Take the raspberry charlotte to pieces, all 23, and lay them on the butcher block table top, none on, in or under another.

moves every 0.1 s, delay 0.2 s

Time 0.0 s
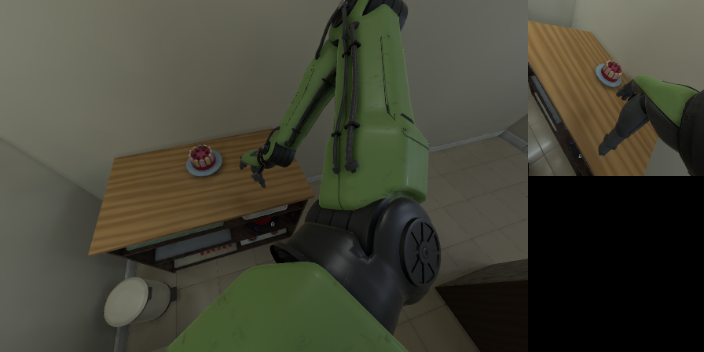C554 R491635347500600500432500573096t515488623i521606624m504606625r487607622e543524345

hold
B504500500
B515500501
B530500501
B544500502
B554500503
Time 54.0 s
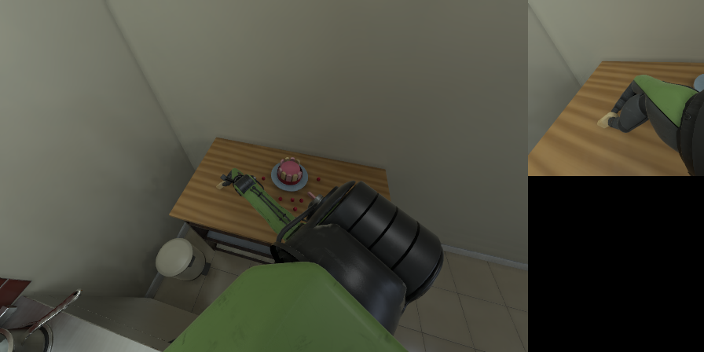C554 R452678367433574505518509598001t515534624i516557626m506544566r490542559e531634286

R491535495505494498500
R502534498503497498500
R505528499
R505521499500500499500
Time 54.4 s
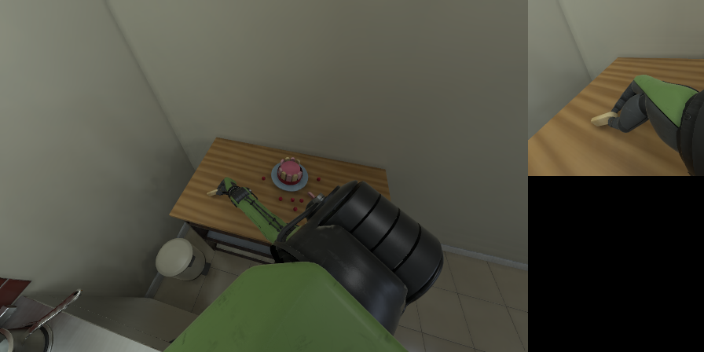C554 R445692363432574504506500600001t515534624i517557626m506544566r490542559e523634284

R503511500
R501504501
hold
hold
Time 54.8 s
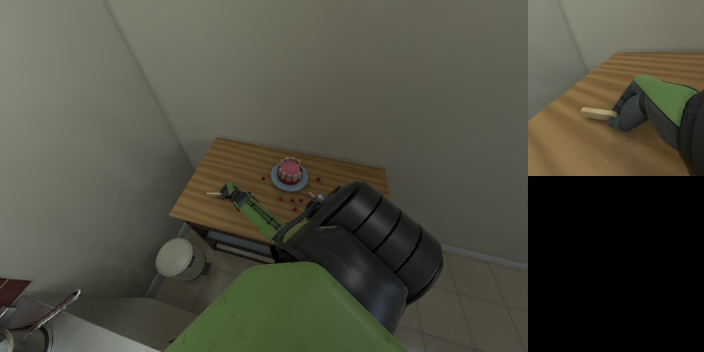C554 R446699363433574504506500600001t515534624i517556626m506544566r490542559e521634286

Rt501505499i500495498
R500502500t500502500i500498500
Rt500499500i500501500
R500498500t500498500i500502500
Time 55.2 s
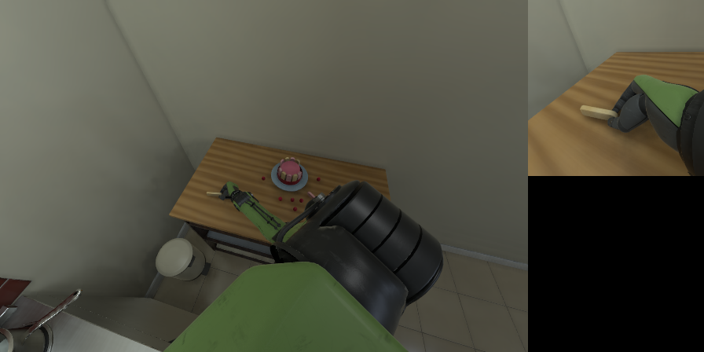C554 R446699363433574504506500600002t516533624i516556626m506544566r490542559e521634286

R502489500t500497500i500503500
R506479502499501500500t500496500i500504500
R519475506497504497500t500494500i499509500m500500502r500499503
R533477511495506494500t500497500m500500505r500499505
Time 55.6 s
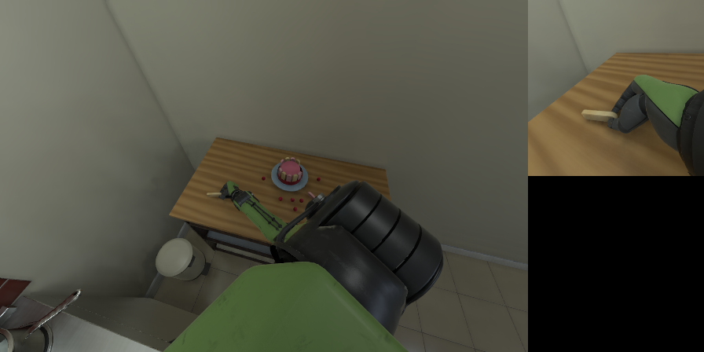C554 R447697363433574504506500600006t516531625i516559626m506544566r490542559e522634285

R538481513493508492500r500499505
R537484513491509490500t499500500m500500505r500500504
R536486512490510489500
R534487512491511488500
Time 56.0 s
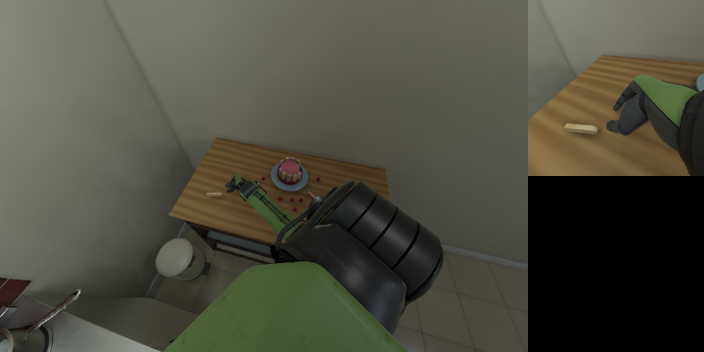C554 R460688368441580503516508598013t516527625i515567626m506544571r490540564e531634286

R533487511490512488500m500500502
R532487512490513488500
R532488512489514488500
R533488513488516487500r500500501
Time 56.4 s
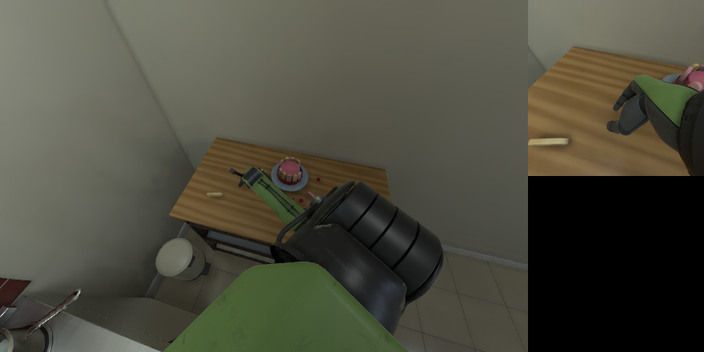C554 R476683372455589500534518592014t515527625i515567626m506543574r490541565e538632292

R535487513488518487500
R538486514488521486500
R541485515488523486500
R543484515489524487500
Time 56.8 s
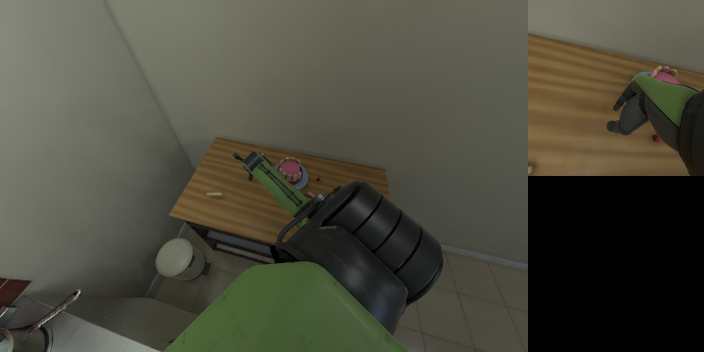C554 R490678377471595493559523577014t515527625i515567626m506543574r490541566e538628301

R546484516491525487500
R549485516492526487500
R547491515495523489500
R541498512498518492500
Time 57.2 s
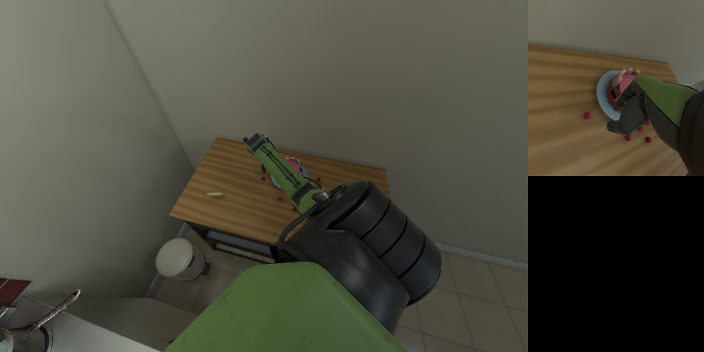C554 R509671383485598487586519548014t515527625i515567626m506543574r490541566e536621313

R526501506500511495500
R511500501
hold
hold
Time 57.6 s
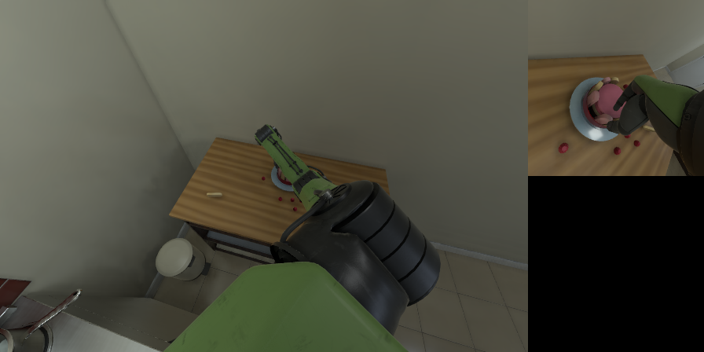C554 R523671387492599486596512526014t515527625i515567626m506543574r490541566e537616321

R500509500500500501500t500505500i500494500
R501517500t500506500i500493500
R500517500t500506500i500492500
R500512500500500501500t500506500i501492500
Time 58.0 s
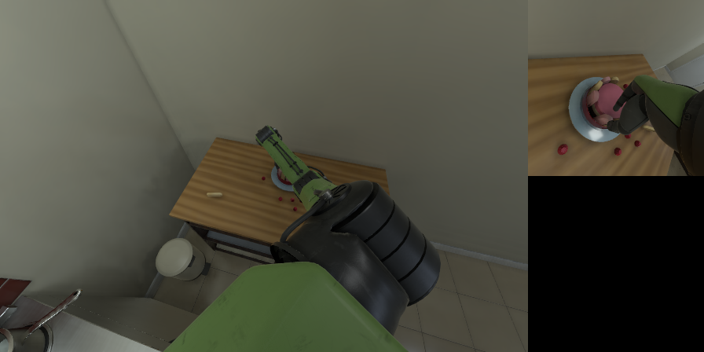C554 R523673387491599486596512526010t515529625i515565626m506543574r490541566e537616321

R500507500t500500499i501492500
Rt500499499i501492499
Rt501506498i501495498m500500499r500500499
R499504500t501511498i501494497m500500497r500500497
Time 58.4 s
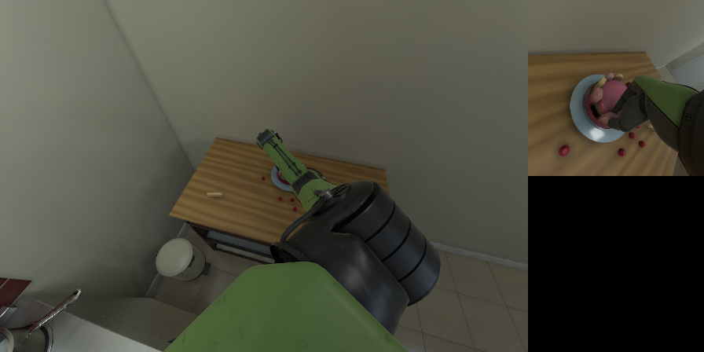C554 R523676388490599487596513526003t515531625i516556627m506543574r490541566e536616321

Ri501496498
Rt501510498m500500497r500500497
R499502499m500500497r500500497
R499488500500499499500m500500497
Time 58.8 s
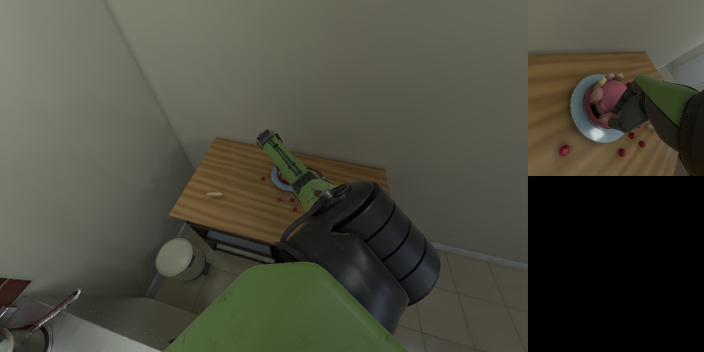C554 R523677388490599487596513526002t515532625i516555625m506543572r490541564e536616321

R499471499500499498500m500500497r500500497
R490466492500493499500
R478474481500486501500m500501498r500501498
R470489473502479504500
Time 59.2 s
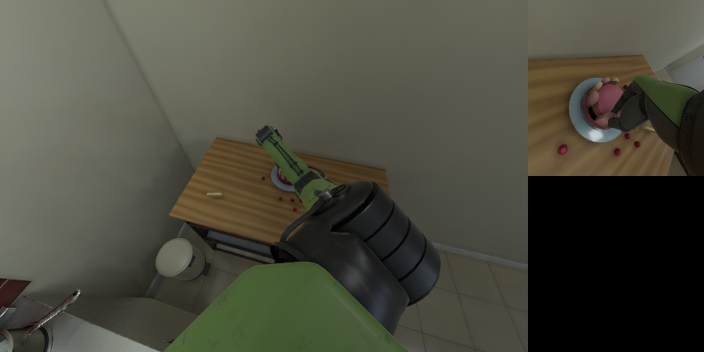C554 R523669387492599487595511528002t515533625i516556626m507544568r490541560e537616320

R468502471505475507500
R468510472507473509500
R469512473508474510500
R469513473509475511500
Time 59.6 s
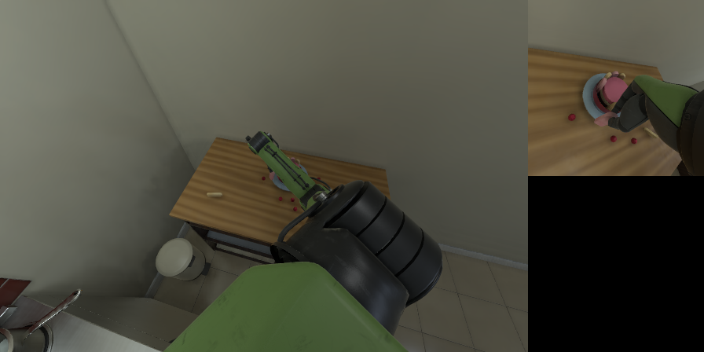C554 R511666376489599489581515557002t515533625i516556626m507545567r490542559e543621312

R469513472510475512500
R469512472510476513500
R470512473509478513500
R471512474508481513500
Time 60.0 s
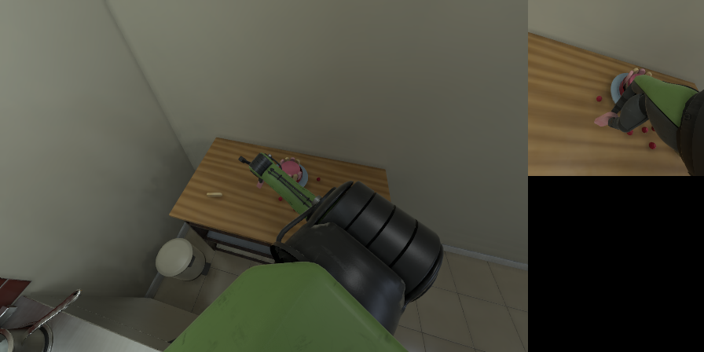C554 R498670365476597496552516584002t515533625i516556626m507545567r490542559e550628297

R471512474508483513500
R471513473508485514500
R470513473508487514500
R470514472507489514500
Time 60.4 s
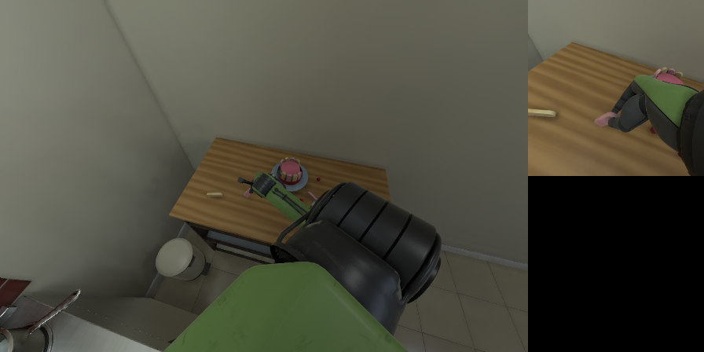C554 R486675355460592499524512596002t515533625i516556626m507545567r490542559e555631283

R469516472506490513500
R475524476506492510500
R483532482505493506500
R493536490504495502500
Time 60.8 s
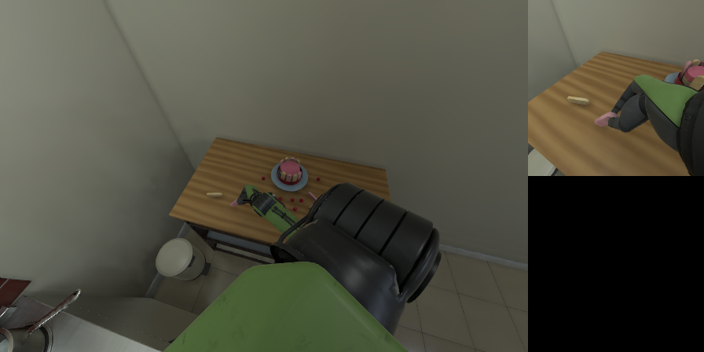C554 R473681344444583499506505600002t515533625i516556626m507545567r490542559e552633269

R501534496
R505528499
R505521500500500500500
R503512500
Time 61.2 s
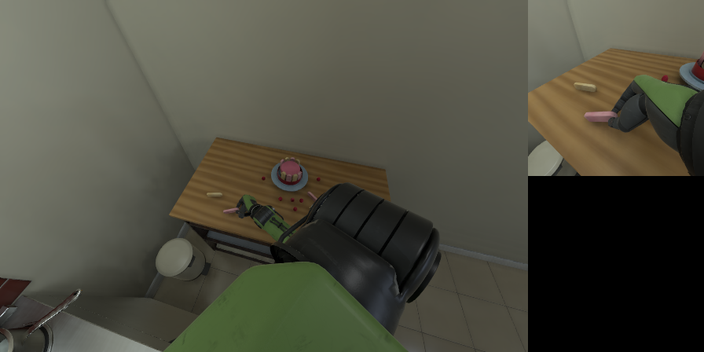C554 R471695340441581500500500600002t515533625i516556626m507545567r490542559e548634264

R501505500
hold
hold
Rt502506498
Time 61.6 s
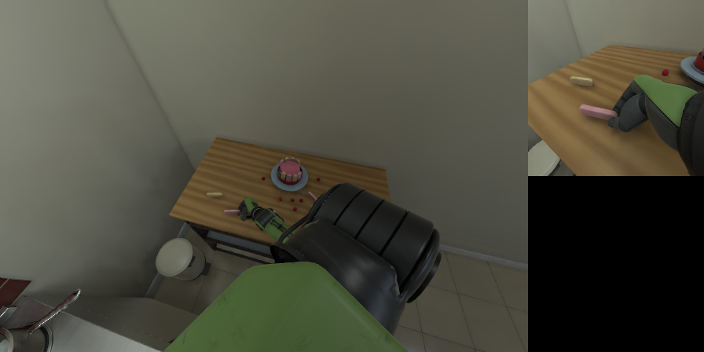C554 R472699340441581500500500600002t515533625i516556626m507545567r490542559e547634265

R500501501t500503499i500498499
Rt500499500i500501500
R500498500t500498500i500502500
R502489501t500497500i500503500
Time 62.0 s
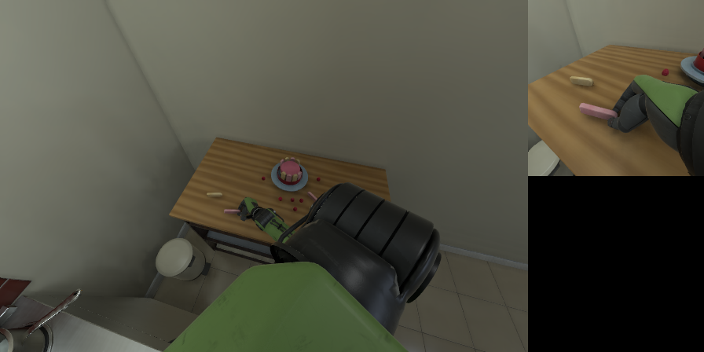C554 R472699340441581500500500600003t515533624i516556626m507545567r490542559e547635265

R505479504500500498500t500496500i500504500
R516474513500500493500t500493500i499510500m500500502r500499503
R527474522500501488500t500497500i499508500m500498504r500499505
R533477527498502485500m500499504r500499505
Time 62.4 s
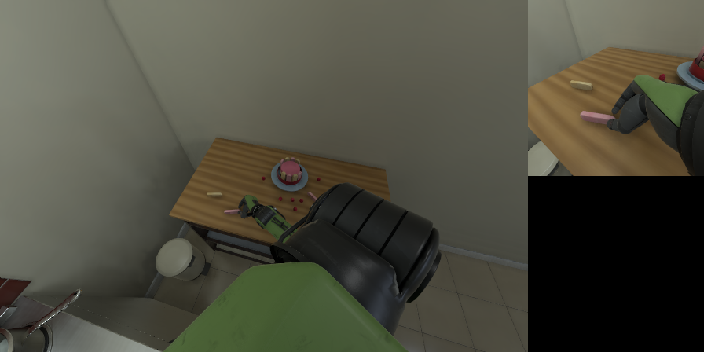C554 R474694341443582500500500600008t515529625i516560626m507545567r490542559e549634265

R534480527497504483500m500499504r500500504
R533481528496506482500
R532482527496508483500m500500502
R532483527495510483500m500500502
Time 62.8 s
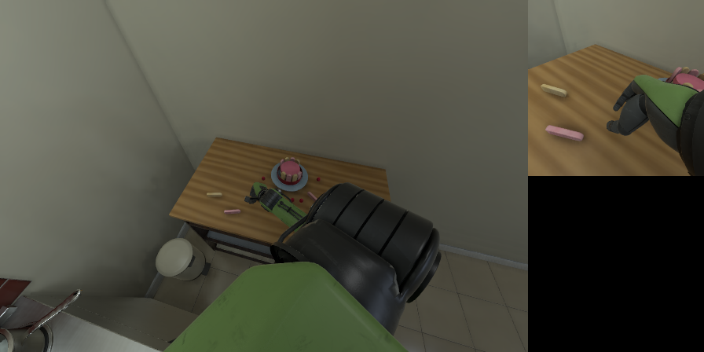C554 R488685352463593499505503600013t515527625i515567626m507543572r490540565e558631275

R533483527495512483500
R534482529494514483500
R536482530493517483500
R539482532493520483500
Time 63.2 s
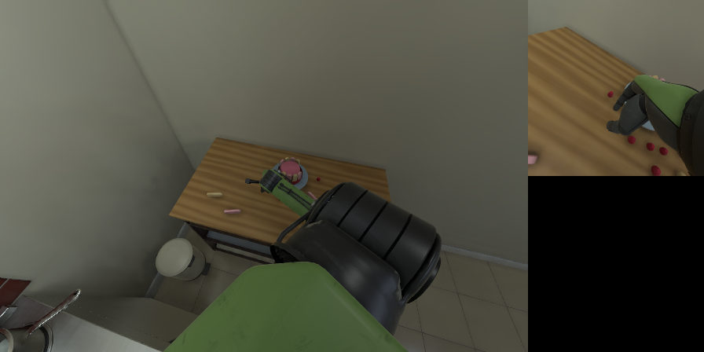C554 R503678363486599496521507597013t515527625i515567626m507543574r490541565e559628288

R541482534492522484500
R539488532493522487500
R535495527494519490500
R523499515496511494500
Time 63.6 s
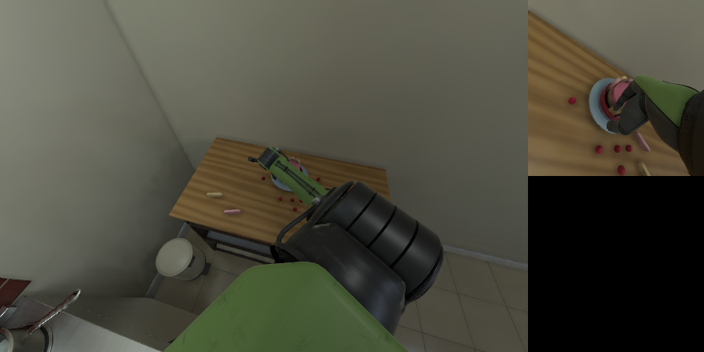C554 R519671376506599487550509586013t515527625i515567626m507543574r490541565e555623303

R509499505499504498500
R502499500
hold
hold
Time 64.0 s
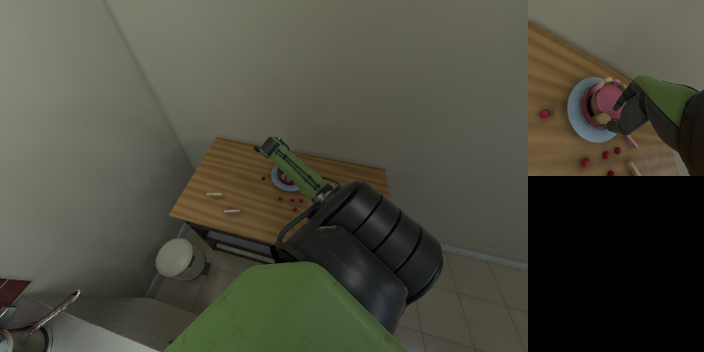C554 R526671381510598481562509578013t515527625i515567626m507543574r490541565e551620311

R500500500
R500505500t500506500i500493500
R501513500500500501500
R501517499499500502500i501493500
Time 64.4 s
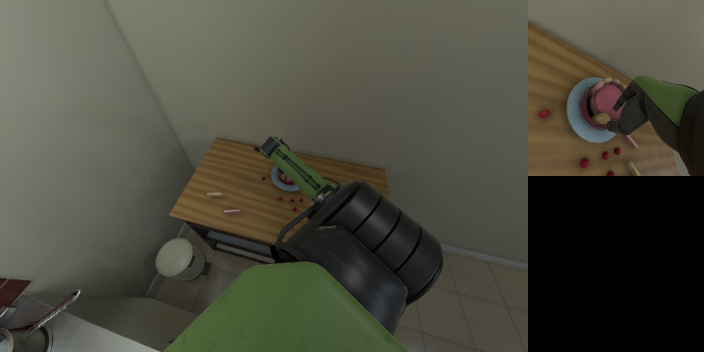C554 R527670381510598481562508578013t515527625i515567626m507543574r490541565e552620311

R500515500t500505500i501493500
R499509500t499500500i501493500
R500504500t500499500i501493500
Rt500504499i500496499
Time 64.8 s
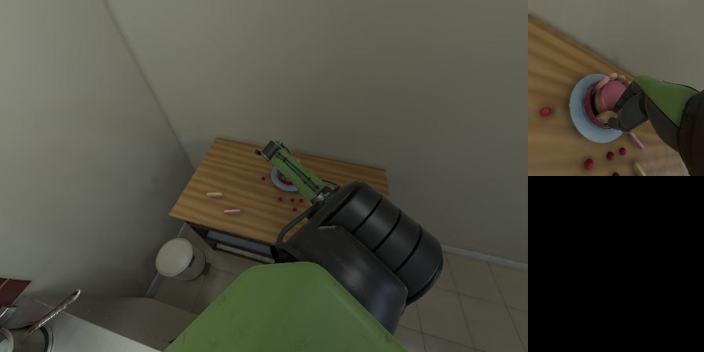C554 R527676382508598480562510578003t515533625i516558626m507543574r490541565e550621310

R500504500t501510497i501494497m500501498r500500499
Rm500500497r500500497
Rt501510498i501494498m500500497
Rm500500497r500500497
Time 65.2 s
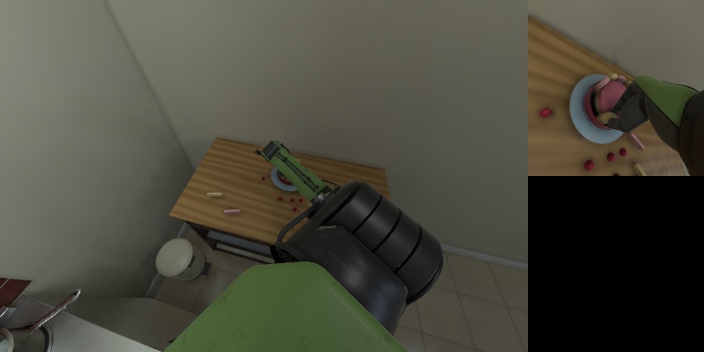C554 R527676382508598481562510578002t515532625i516555626m507544573r490541565e550621311

R500493499500500499500m500500497r500500497
R500474500501500497500
R491465495504495499500t501507498m500500497r500501498
R476472485506487504500t501506498
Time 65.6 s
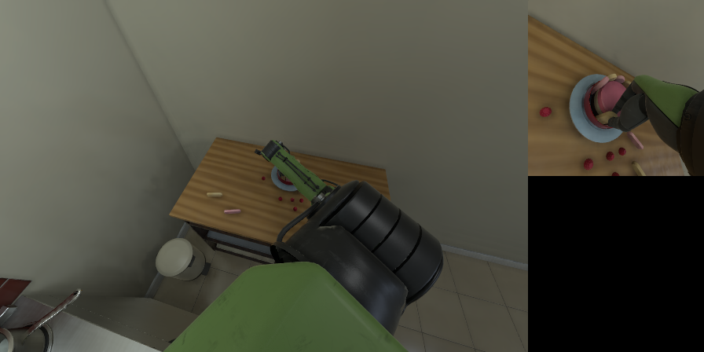C554 R527674381509598481562509578001t515534625i516557626m507544569r490541561e551621310

R463490475508480509500t501507498m500500499
R455507471508477514500i501492497
R452517470508478517500t501508498
R453520472507480518500m500501499
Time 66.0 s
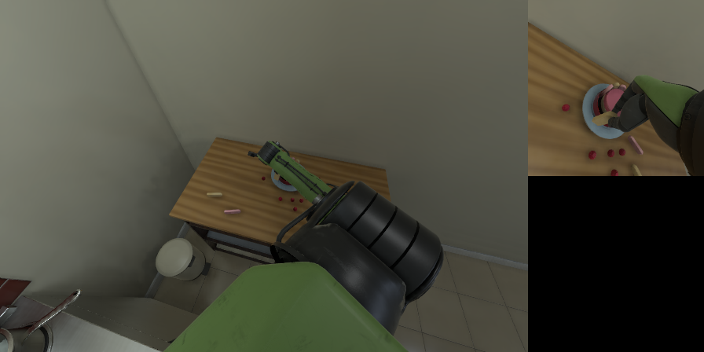C554 R516665375504600492544505590001t515534625i516557626m507544567r490542559e556621306

R456520473507483519500
R457519473506486520500
R458519473505489520500
R458520474504491520500
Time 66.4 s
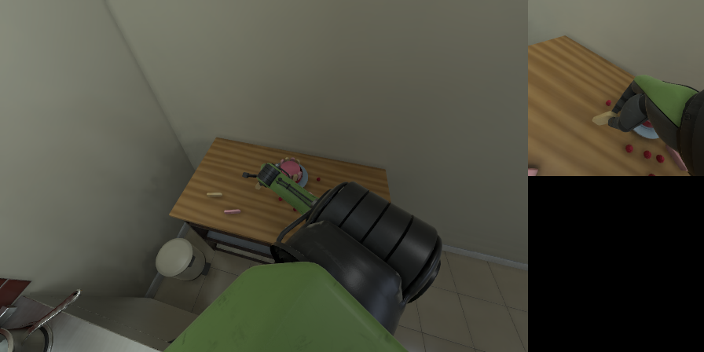C554 R497673364480598501517503599002t515534625i516556626m507545566r490542559e558627291

R463525477503493518500
R473533482502496514500
R485538488501498509500
R497538494500499504500
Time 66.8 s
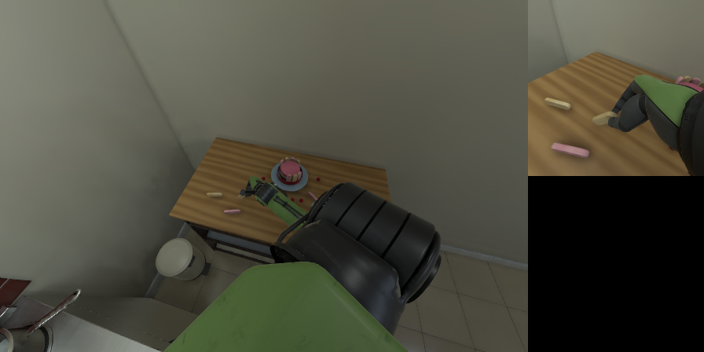C554 R480682355455589502505500600002t515534625i516556626m507545566r490542559e555631278

R504533498t501507498i501493498
R505526500500500501500t501506499m500499501
R503516500
R502507500r500500501
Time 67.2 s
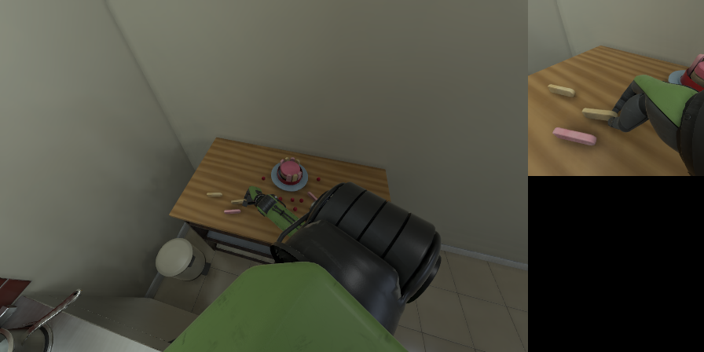C554 R479696352450587501503500600002t515534625i516556626m507545566r490542559e550633274

R501502500t501507498i501494498
hold
hold
R500501500t500503499i500497499
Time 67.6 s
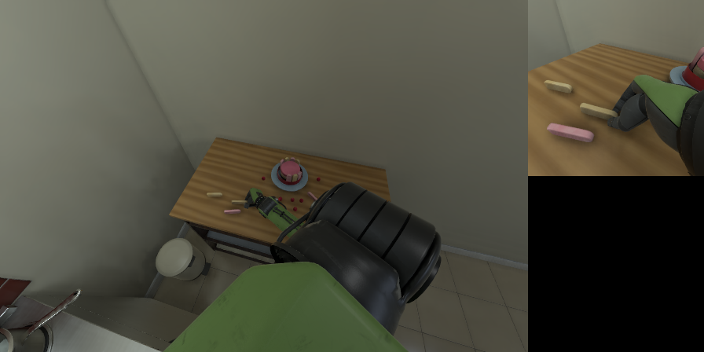C554 R479699352450586502503500600001t515533625i516556626m507544567r490542560e549634275

Rt500499500i500500501
Rt500498500i500502500
R500498500t500497500i500502499
R501489501501499499500t500496500i500503499
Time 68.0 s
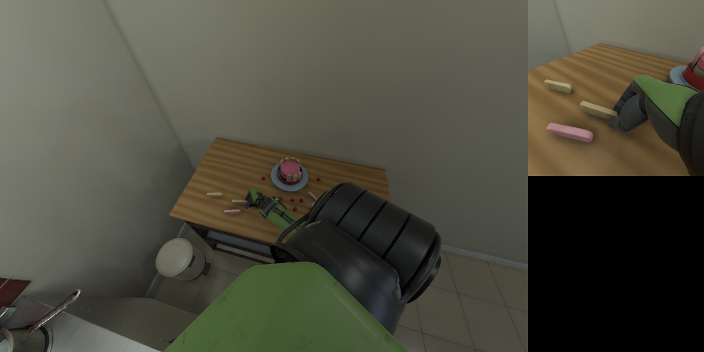C554 R479699352450586502503500600003t516533625i516557627m507544567r490542560e549634274

R503480504503497497500t500493500i499509500m500500502r500499501
R511477513508492491500t500495500i499509500m500499503r500499503
R520478522512487485500t500498500m500499504r500499504
R525480527514485481500m500499503r500499504
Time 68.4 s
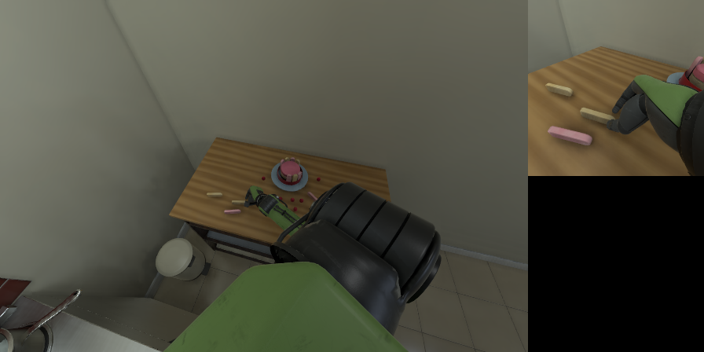C554 R481694353453588503500497600011t515527625i516563626m507544568r490541561e551633274

R526483529514485480500
R527485531513486479500m499500502
R528485531512487478500
R528485531511487477500m500501502r500500501
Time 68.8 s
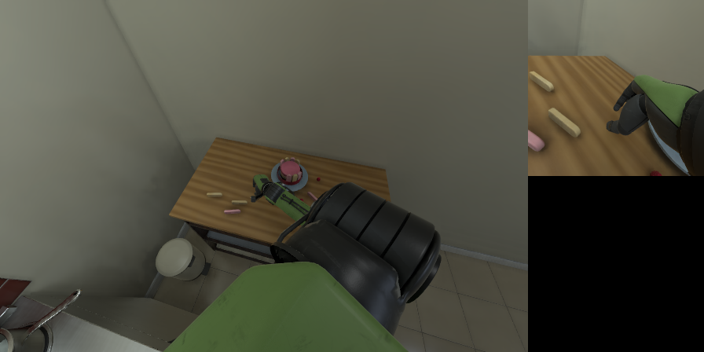C554 R492686365477596513476481595014t515526625i515567626m507542572r490540565e559629282

R529484532511487476500
R531485534510488475500m500501501
R531485535509489475500
R532485536508490474500
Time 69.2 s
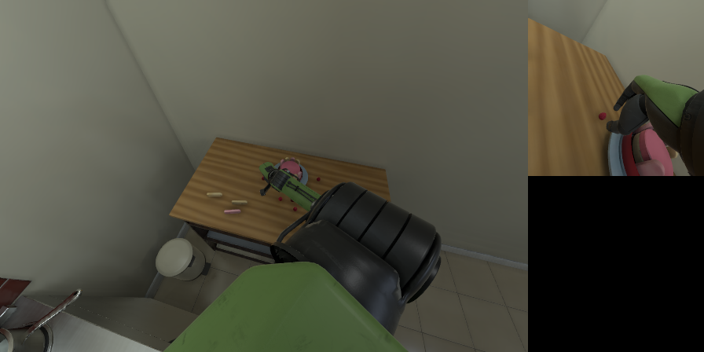C554 R505680379506596528451479585014t515526625i515567626m507543574r490540566e564624292

R533484536507490475500
R531485534506492476500
R527487529504493480500
R516492518503496488500
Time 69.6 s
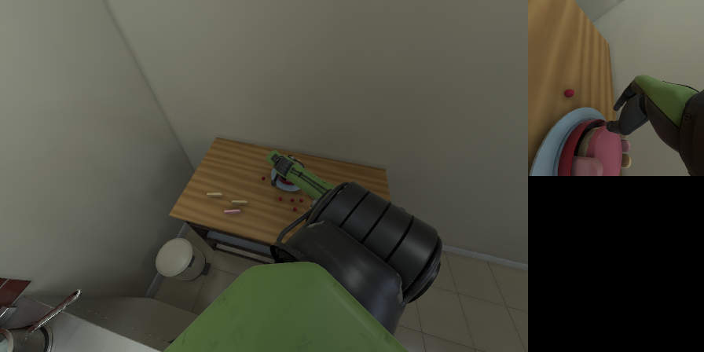C554 R520674394534585541433491574014t515526625i515567626m506543574r490540566e566619301

R507496507
hold
hold
R498508501499500500500t499506500i500495500
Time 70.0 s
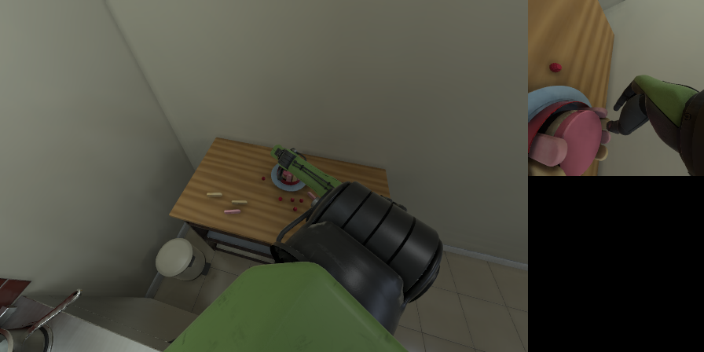C554 R526671400544577545429499571014t515526625i515567626m506543574r490540566e566617305

R498517503i500494500
R498517502499499501500t500506500
R499511501t500506500i500494500
R500507500t500506500i501494500
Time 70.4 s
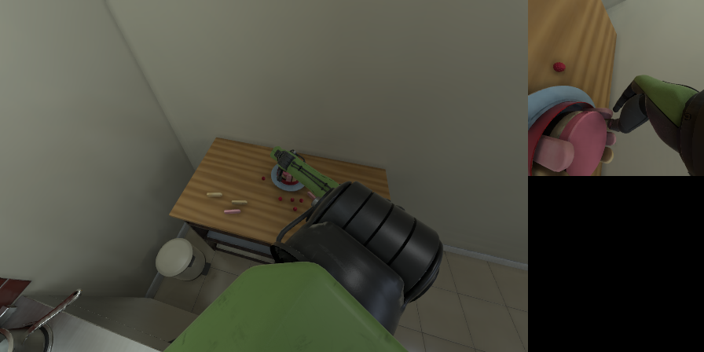C554 R526675401544578544429500570007t515531625i515563626m506543574r490540566e564618305

Rt500506500i501494500
Rt501503499i500497499
R500502500t502507497i501493497m500500498r500501498
Rm500500497r500500497
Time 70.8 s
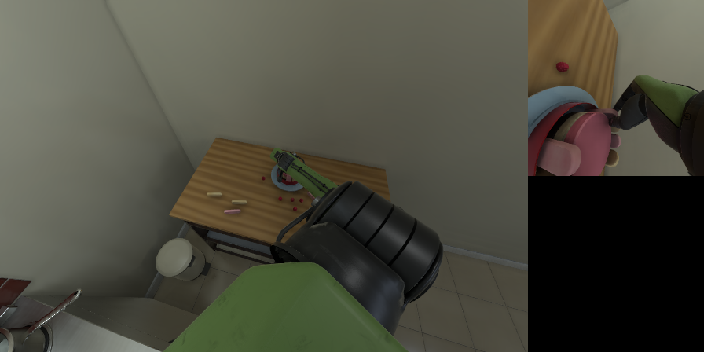C554 R526677402543578545428499570001t514535625i516559626m506544574r490540566e562619306

Rt502508498i501493498m500500497
R500499500t503508498m500500497r500500497
R500485500501501499500m500500497r500500497
R498468499502502499500t502507498m500500497
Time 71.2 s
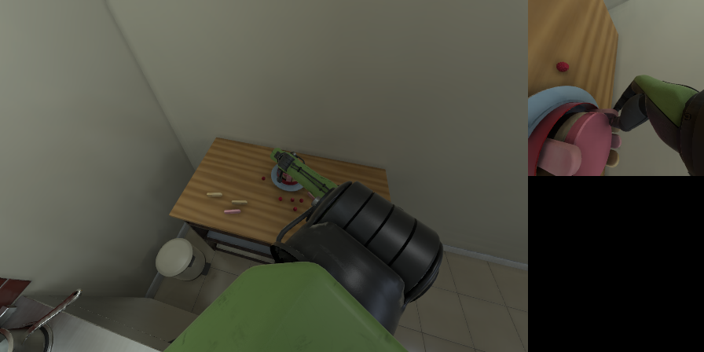C554 R526677401543578545428500570000t513536624i516558626m506544571r490540563e562619305

R489459496503501502500t501506499i501494499m500500497r500501498
R479461492503501506500
R464480487500503512500i501494498
R452502483496505518500m500500501
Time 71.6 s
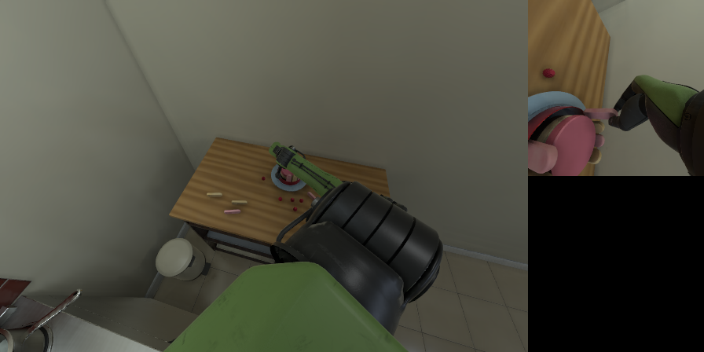C554 R523665400543578546430496571001t515535625i516558626m506544568r490541560e566616306

R446515482493507521500
R444518483491508521500
R445519482490508520500
R445519482489508518500
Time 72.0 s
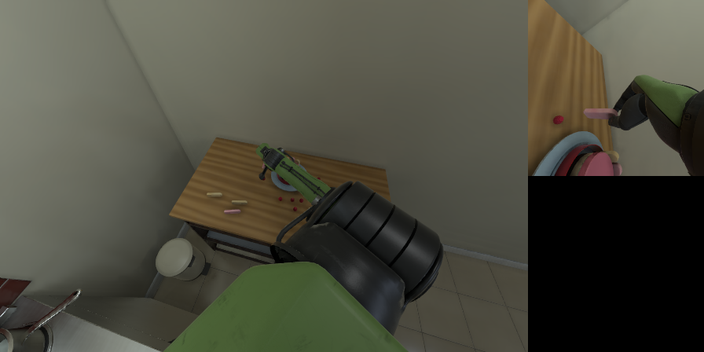C554 R503666393525589538438484577001t515535625i516558626m506544568r490541560e559621303

R445519482488508517500
R445520482487508516500t501508498i501493498m500500499
R447521482487508514500
R449521483487508512500m500500498r500500499
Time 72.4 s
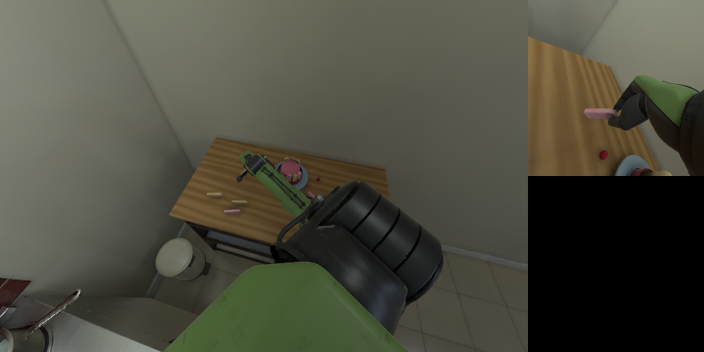C554 R479674385504598521453483587001t515535625i516558626m506544568r490541560e540629300

R462527488487507508500t501507498
R478533493488507504500
R493534498492505501500t501508498
R502531501496503500500
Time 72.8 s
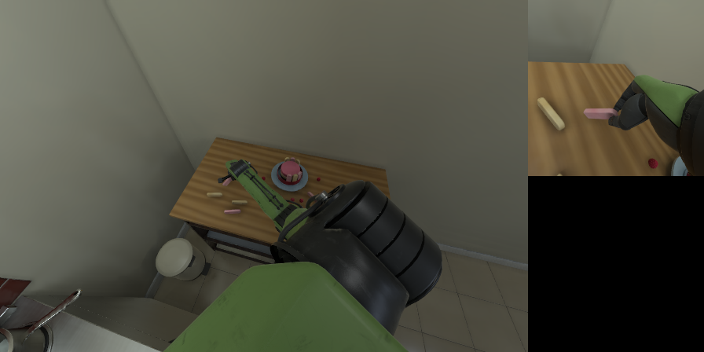C554 R460685379491600502465495594001t515536625i516558626m506544567r490541559e523630299

R505526501t501507498
R504520501t501506498i501494498
R502510501m500500501r500500501
hold
